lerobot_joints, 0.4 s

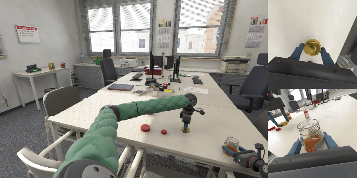R joints 52 -4 -60 66 -90 26 -48, 870 425 43, 26 95 -18, 97 -26 -1, 67. L joints 50 70 -46 92 77 -96 144, 742 645 71, 0 0 -100, -79 -62 0, 58. Torso joints 529. Camera 102 93 612, 40 86 -32, 91 -42 -1
{"right_j1.pos": 52.5, "right_j2.pos": -3.8, "right_j3.pos": -60.2, "right_j4.pos": 65.8, "right_j5.pos": -90.5, "right_j6.pos": 26.3, "right_j7.pos": -47.5, "right_grip.pos": 61, "left_j1.pos": 50.1, "left_j2.pos": 70.3, "left_j3.pos": -46.2, "left_j4.pos": 92.2, "left_j5.pos": 77.2, "left_j6.pos": -95.7, "left_j7.pos": 144.4, "left_grip.pos": 53, "t1.pos": 529.3}

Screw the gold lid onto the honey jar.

{"right_j1.pos": 52.4, "right_j2.pos": -3.8, "right_j3.pos": -60.1, "right_j4.pos": 65.8, "right_j5.pos": -90.4, "right_j6.pos": 26.3, "right_j7.pos": -47.7, "right_grip.pos": 52, "left_j1.pos": 54.7, "left_j2.pos": 65.4, "left_j3.pos": -47.4, "left_j4.pos": 92.8, "left_j5.pos": 75.8, "left_j6.pos": -99.9, "left_j7.pos": 148.9, "left_grip.pos": 44, "t1.pos": 530.0}
